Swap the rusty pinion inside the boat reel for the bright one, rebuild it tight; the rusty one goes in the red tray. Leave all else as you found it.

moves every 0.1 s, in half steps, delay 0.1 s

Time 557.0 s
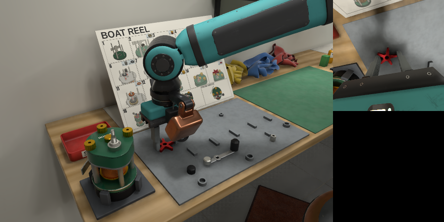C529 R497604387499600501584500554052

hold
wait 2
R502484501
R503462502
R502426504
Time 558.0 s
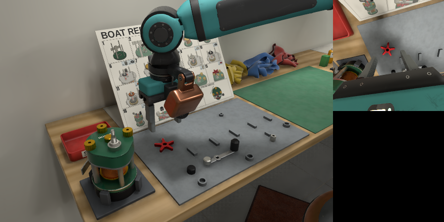C529 R497586388499600501584500554066

R495364492500544500489
R492390486500574500500
R490416479500600500494
R488446474500620500500
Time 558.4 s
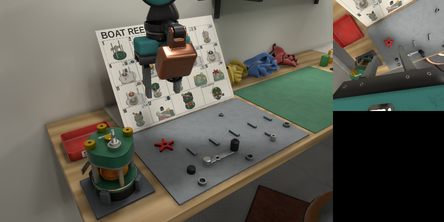C529 R496565386499600501596500529052

R486468470500632500494
R485486469498636500500
R487494468498638500495
R487500469498638501500
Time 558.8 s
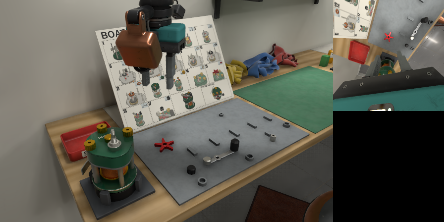C529 R494559381500600501590500457041

R485500472501638502494
R484502471501638501500
R484502471500638500494
R486502469500640500500
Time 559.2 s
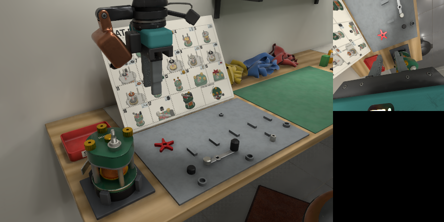C529 R491559375501600501525500403029

R487500470500640502500
R487500469500640502500
R488500472500638502500
R487500471500638500500
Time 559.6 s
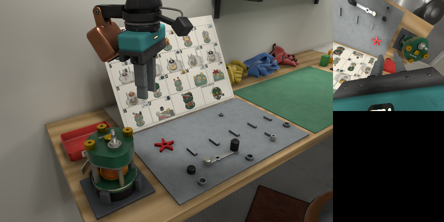C529 R488559370500600500448500415029

R485500472500638500500
R483500472500638500500
R483498473500638500500
R484498473500638500500
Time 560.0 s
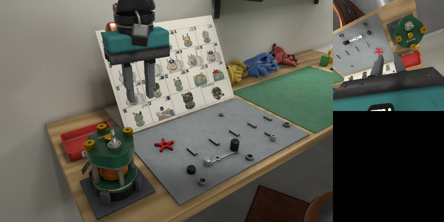C529 R485559365500600500403500476029

R486500472500640500500
R485502471500640500500
R486502472498638500500
R487502471498634501500
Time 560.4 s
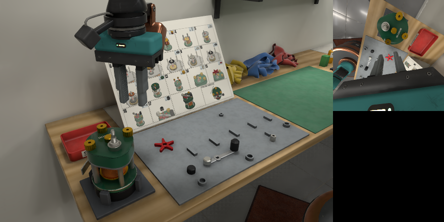C529 R481559360500600500415500552029

R489504474498626501500
R491516478500600500500
R494530485500572500500
R497544494500540500500
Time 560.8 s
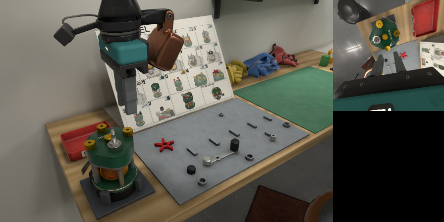C529 R479561357499600500456500590029

R498548499
R501546504
R501542504
R501538503
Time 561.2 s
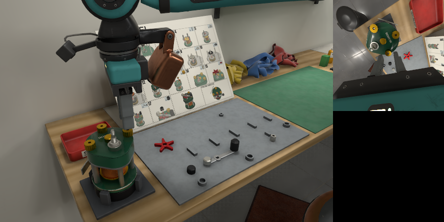C529 R479569356499600500468500595029

R502532501
R502522501
hold
R504504501
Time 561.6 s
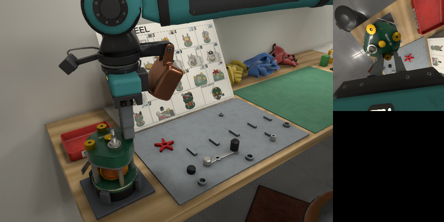C529 R479573356500600500468500595029

hold
hold
R502500501500500500471
hold
hold
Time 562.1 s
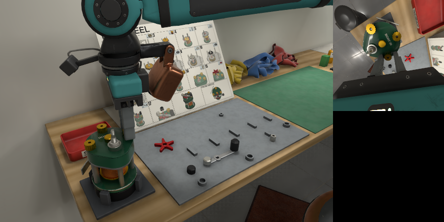C529 R479573356500600500468500595020

hold
R501500503500476500500
R503498503500432500500
R504498501500390500500
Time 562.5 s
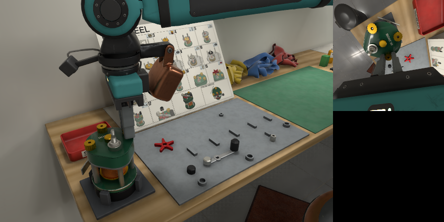C529 R479573356500600500462500592018

R504498502500364500500
R502498501500356500500
R503498500500354500500
R503500501500354500500
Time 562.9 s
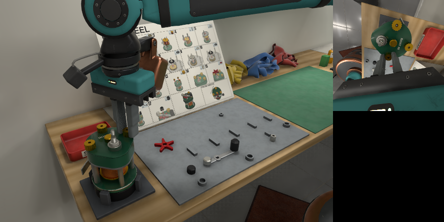C529 R479573356500600500410500543018

R503500501500354500500
R502500502500354500500
R502500502500352500500
R501500502500352500500
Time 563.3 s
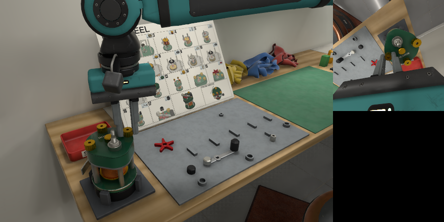C529 R479573356500600500412500453018

R502500501500352500500
R502500501500354500500
R502500503500354500500
R502500504500354500500
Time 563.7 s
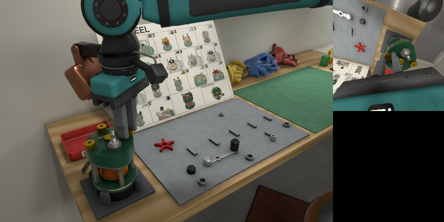C529 R480573356501600500466500406018

R503500503500354500500
R502500502500354500500
R502500502500354500500
R503500503500354500500
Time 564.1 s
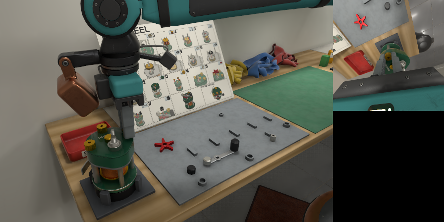C529 R480573356500600500546500411018

R503500502500352500500
R503500503500352500500
R502500503500354500500
R501500502500354500500
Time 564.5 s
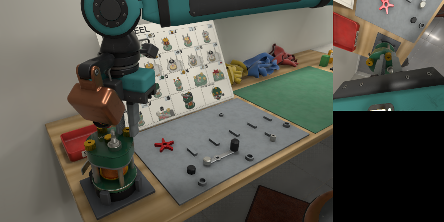C529 R480573356500600500597500475018

R500500502500354500500
R502500502500354500500
R501500502500354500500
R501500503500378500500
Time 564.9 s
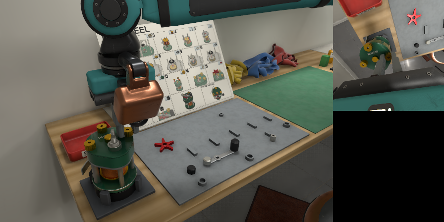C529 R479573356500600500584500555018

R500500503500422500500
hold
R501500502
hold
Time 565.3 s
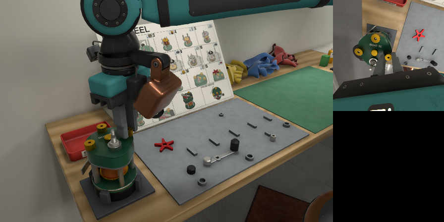C529 R479573356500600500552500585018

R501500502501500502500
hold
hold
R501500502501500502515
R501500502501500502508
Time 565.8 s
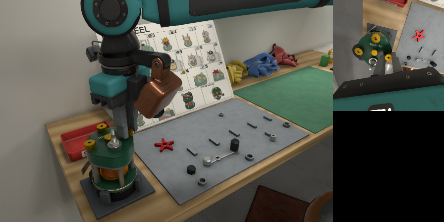C529 R479573356500600500552500586031

R502500503500508500500
R504498502500548500500
R504498502500592500500
R503498500500626500500
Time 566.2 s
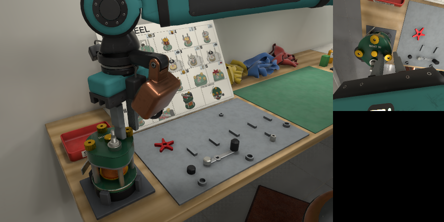C529 R479573357500600500568500573026

R503500500500640500500
R502500501499644502500
R502500501499646502500
R502500500500646502500
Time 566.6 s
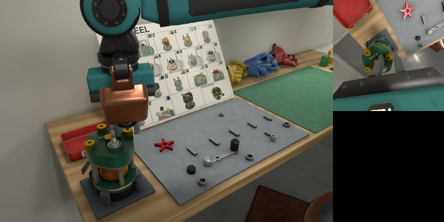C529 R479573357500600501599500512026

R502500502500646500500
R502500502500646500500
R503500501500646500500
R504500502500646500500
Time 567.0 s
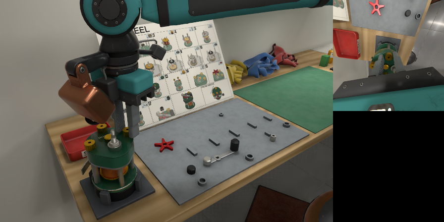C529 R480573356501600501568500427026

R504500501500646500500
R503500502500648500500
R504500501499648502500
R502500502500646502500
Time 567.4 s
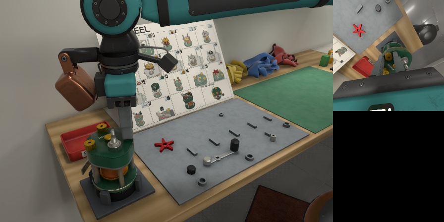C529 R480573356501600500492500400026

R502500502500646500500
R502500501500646500500
R501500502500646500500
R503500503500646500500
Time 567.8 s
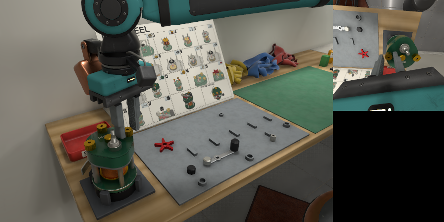C529 R480573356500600499428500431026

R503502502500646500500
R502502501500646500500
R502502500500646500500
R502500500500646500500
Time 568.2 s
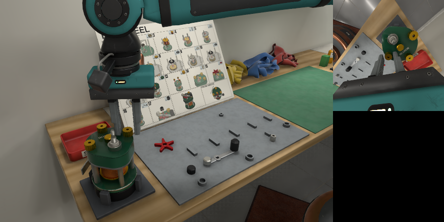C529 R479573356499600499401500517026

R504500499500640498500
R504500499499600498500
R503500501500556500500
hold
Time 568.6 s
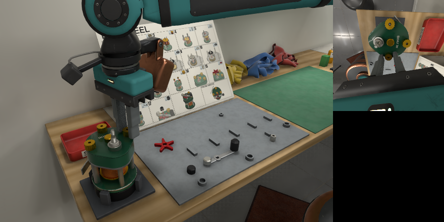C529 R479573356500600500430500572026

R503500503500506500500
hold
hold
R503500500500500500488
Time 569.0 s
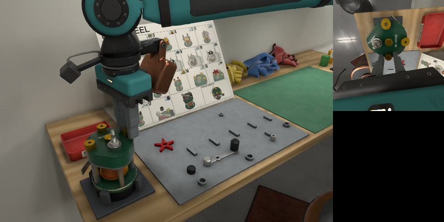C529 R479573356500600500432500574026

hold
hold
hold
R501500501500474500500
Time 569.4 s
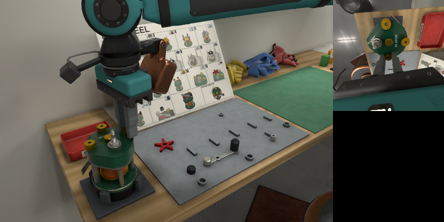C529 R479573356500600500432500574019

R501500501500430500494
R503500500500390500500
R503500500500366500500
R503500501500358500500
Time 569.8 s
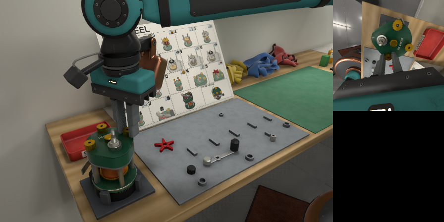C529 R479573356500600500409500542019

R502500499500354500500
R504500499500354500500
R504500498500354500500
R504500499500354500500
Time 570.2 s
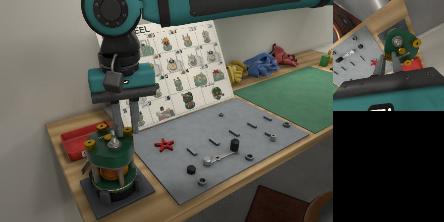C529 R479573356500600500412500452019

R504500500500354500500
R504500501500354500500
R505500504499354498500
R505500502499354498500
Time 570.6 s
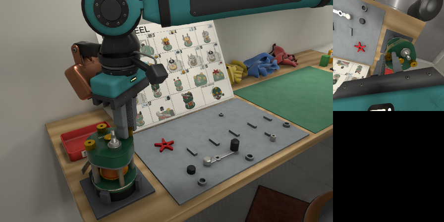C529 R480573356500600500476500403019

R505500503500352498500
R506500502500352500500
R506500503500354500500
R506500502500354500500
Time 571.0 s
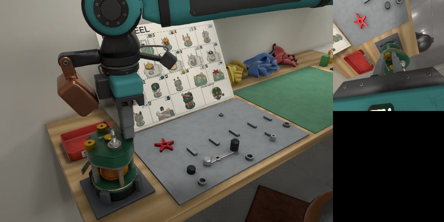C529 R480573356500600500547500412019

R505500503501354498500
R506500503501354499500
R505500504502354499500
R506500504502354499500
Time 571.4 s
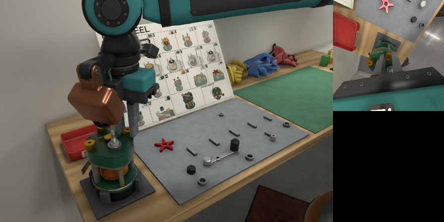C529 R480573356499600500597501475019

R505500503502354500500
R504500504502354500500
R503500503502354501500
R503500504501378498500
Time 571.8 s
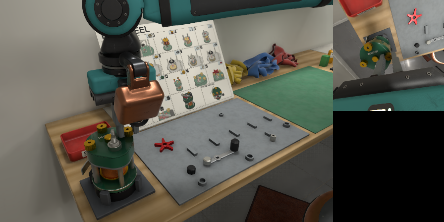C529 R479573356499600500584501555019

R503500503501422498500
hold
hold
hold
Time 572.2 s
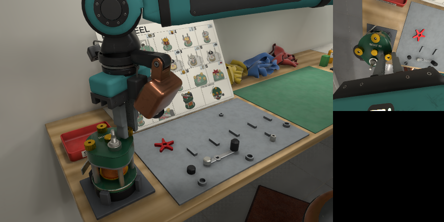C529 R479573356499600500552500585019

hold
R502500503500500500515
R502500503500500500507
hold
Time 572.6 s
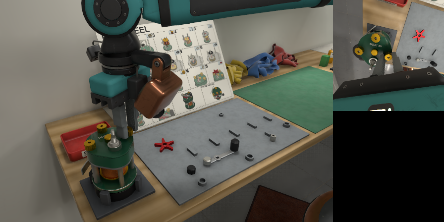C529 R479573357499600500552500585026

hold
R503500501500508500500
R503500501500546500500
R503498501500590500500
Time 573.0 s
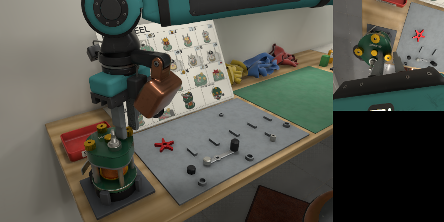C529 R479573357500600500554500584026

R503498500500624500500
R501498501500640500500
R502500501500644500500
R502500501500646500500
